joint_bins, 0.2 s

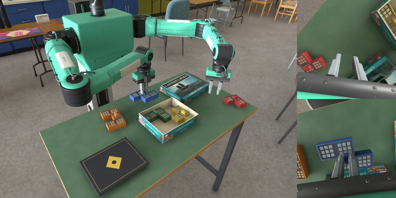R joints 85 13 -89 118 -94 92 108, 392 43 87, 0 0 -100, 5 100 0, 11. L joints 90 46 -88 88 90 -92 -12, 654 289 120, 0 -1 -100, -81 -59 0, 28. Torso joints 598. Base. Camera 1099 -500 681, -63 51 -59, 63 78 0

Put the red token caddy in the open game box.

135 128 134 128 137 132 129 0 131 135 124 113 130 129 56 75 127 128 128 128
